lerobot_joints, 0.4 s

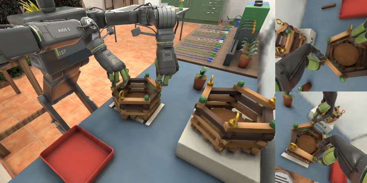R joints 106 24 -96 124 66 -88 101, 409 -23 148, -1 0 -100, 100 1 -1, 33, tips 15 23 124, 24 71 126, 6 72 125, -10 40 66, -21 39 60. L joints 95 22 -85 74 91 -82 7, 546 72 153, -25 24 -94, -66 67 34, 3, tips 14 -39 124, 23 -52 125, 6 -63 124, -10 -42 56, -22 -41 51. Torso joints 391. Base. Camera 758 -377 482, -46 64 -62, 83 56 -3
{"right_j1.pos": 106.0, "right_j2.pos": 24.0, "right_j3.pos": -96.1, "right_j4.pos": 124.0, "right_j5.pos": 66.1, "right_j6.pos": -88.5, "right_j7.pos": 100.8, "right_grip.pos": 35, "right_thumb_x.pos": 15.1, "right_thumb_y.pos": 22.8, "right_thumb_z.pos": 124.4, "right_index_x.pos": 23.6, "right_index_y.pos": 71.1, "right_index_z.pos": 125.5, "right_middle_x.pos": 6.5, "right_middle_y.pos": 71.5, "right_middle_z.pos": 125.4, "right_ring_x.pos": -9.8, "right_ring_y.pos": 40.0, "right_ring_z.pos": 66.4, "right_little_x.pos": -21.4, "right_little_y.pos": 39.3, "right_little_z.pos": 59.8, "left_j1.pos": 95.4, "left_j2.pos": 22.4, "left_j3.pos": -84.6, "left_j4.pos": 73.8, "left_j5.pos": 91.2, "left_j6.pos": -81.6, "left_j7.pos": 6.6, "left_grip.pos": 4, "left_thumb_x.pos": 14.4, "left_thumb_y.pos": -38.7, "left_thumb_z.pos": 123.8, "left_index_x.pos": 23.2, "left_index_y.pos": -51.6, "left_index_z.pos": 125.4, "left_middle_x.pos": 6.0, "left_middle_y.pos": -62.7, "left_middle_z.pos": 124.3, "left_ring_x.pos": -9.8, "left_ring_y.pos": -41.8, "left_ring_z.pos": 56.4, "left_little_x.pos": -21.8, "left_little_y.pos": -41.4, "left_little_z.pos": 51.5, "t1.pos": 390.7, "forward.pos": 0.0, "left.pos": 0.0, "turn_left.pos": 0.0}

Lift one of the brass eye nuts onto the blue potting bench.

{"right_j1.pos": 105.3, "right_j2.pos": 23.7, "right_j3.pos": -97.1, "right_j4.pos": 124.5, "right_j5.pos": 64.7, "right_j6.pos": -88.4, "right_j7.pos": 101.6, "right_grip.pos": 37, "right_thumb_x.pos": 16.0, "right_thumb_y.pos": 21.2, "right_thumb_z.pos": 125.0, "right_index_x.pos": 23.6, "right_index_y.pos": 71.0, "right_index_z.pos": 125.5, "right_middle_x.pos": 6.4, "right_middle_y.pos": 71.6, "right_middle_z.pos": 125.4, "right_ring_x.pos": -9.8, "right_ring_y.pos": 40.4, "right_ring_z.pos": 66.2, "right_little_x.pos": -21.2, "right_little_y.pos": 38.9, "right_little_z.pos": 59.6, "left_j1.pos": 98.6, "left_j2.pos": 22.4, "left_j3.pos": -89.6, "left_j4.pos": 78.8, "left_j5.pos": 82.5, "left_j6.pos": -86.6, "left_j7.pos": 60.9, "left_grip.pos": 0, "left_thumb_x.pos": 17.4, "left_thumb_y.pos": -52.7, "left_thumb_z.pos": 118.9, "left_index_x.pos": 21.6, "left_index_y.pos": -45.2, "left_index_z.pos": 123.0, "left_middle_x.pos": 6.0, "left_middle_y.pos": -56.7, "left_middle_z.pos": 122.3, "left_ring_x.pos": -9.9, "left_ring_y.pos": -42.5, "left_ring_z.pos": 55.7, "left_little_x.pos": -21.4, "left_little_y.pos": -41.2, "left_little_z.pos": 52.1, "t1.pos": 392.1, "forward.pos": 0.0, "left.pos": 0.0, "turn_left.pos": 0.0}
